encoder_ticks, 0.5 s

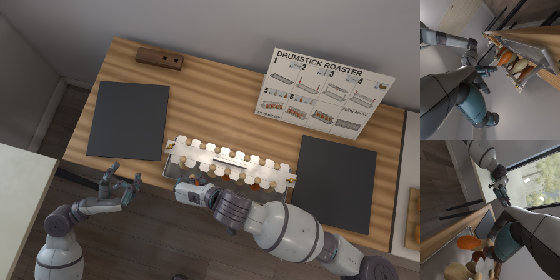R joints 81 34 -69 127 59 -58 -33, 559 115 197, 57 19 -80, -31 95 0, 9, tips 21 36 153, 24 74 155, 9 55 79. L joints -3 20 29 130 116 -54 -165, 512 318 230, 96 -16 25, 16 99 1, 36, tips 22 -19 153, 21 -97 155, 8 -55 93. Torso joints 507. Base. Camera 418 12 1216, 27 8 -96, 28 -96 0
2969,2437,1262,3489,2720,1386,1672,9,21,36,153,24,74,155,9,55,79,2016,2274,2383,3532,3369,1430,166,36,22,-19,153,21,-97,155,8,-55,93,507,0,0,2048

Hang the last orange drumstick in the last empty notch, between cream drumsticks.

2968,2436,1260,3471,2727,1394,1656,0,24,47,150,26,63,152,9,56,79,2016,2274,2382,3532,3369,1430,165,36,21,-19,153,21,-97,155,9,-54,92,507,0,0,2048
